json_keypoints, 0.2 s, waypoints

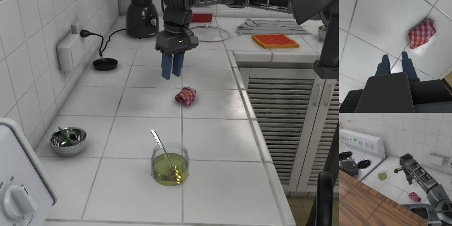R 748 -52 1034, 9 -7 -99, -76 -65 -2, 28. Camera 730 860 1432, 2 -86 -51, -100 -3 1
{"arm": {"points": [737.8, -43.5, 1153.5, 766.6, -36.4, 1034.8, 729.8, -67.9, 1033.8]}}

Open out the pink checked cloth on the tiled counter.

{"arm": {"points": [705.4, -80.5, 1156.3, 729.2, -69.4, 1036.7, 691.4, -99.6, 1036.2]}}
